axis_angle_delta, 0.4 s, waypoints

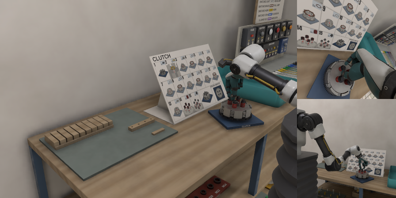R 521 -381 101, -1 -1 -100, 80 -59 0, 10, tips 15 29 124, 15 65 125, 7 44 73, -10 41 64, -21 39 59. Base. Camera -14 593 512, 68 -63 -37, -68 -73 -1

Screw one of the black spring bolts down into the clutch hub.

position: 0.0 0.0 0.1; rotation: 0.02 0.00 1.00 48.9; thumb: 0.0 0.0 0.0; index: -0.1 0.0 0.0; middle: 0.0 0.0 0.0; ring: 0.0 -0.1 0.2; little: 0.0 0.0 0.1
base: 0.0 -0.1 0.0
